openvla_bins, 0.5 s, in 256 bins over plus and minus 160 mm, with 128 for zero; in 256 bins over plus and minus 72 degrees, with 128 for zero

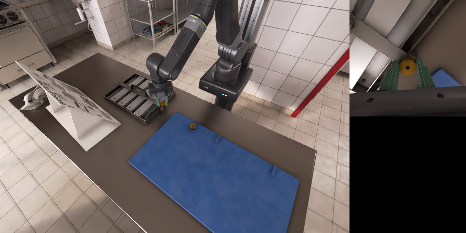R -62 -68 807, 2 63 78, 99 -11 6, 29. Base. Camera 1510, -2 -63 -78

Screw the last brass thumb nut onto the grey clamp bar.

129 120 118 128 127 127 102 128 128 128
